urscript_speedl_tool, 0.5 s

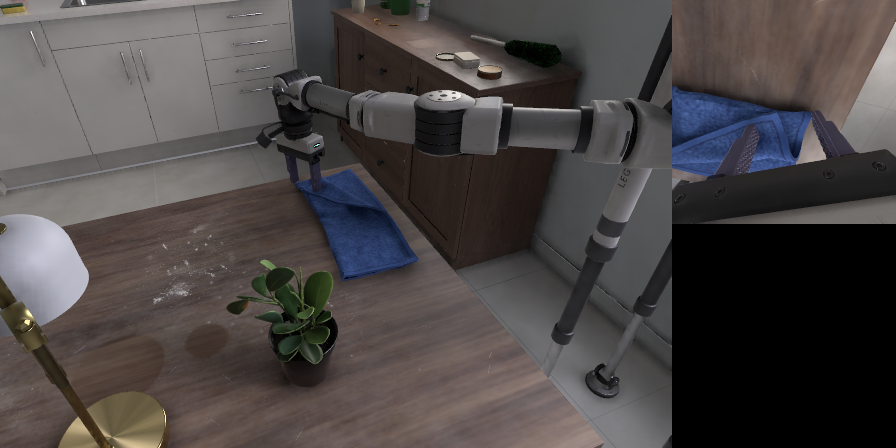R -91 546 907, 5 100 -5, -73 7 68, 66. Camera 1321, -2 60 80, 100 3 0

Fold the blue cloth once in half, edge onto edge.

speedl(in_tool([0.000, -0.005, -0.065, 0.00, 0.00, 0.00]), a=5)
rq_move(101)
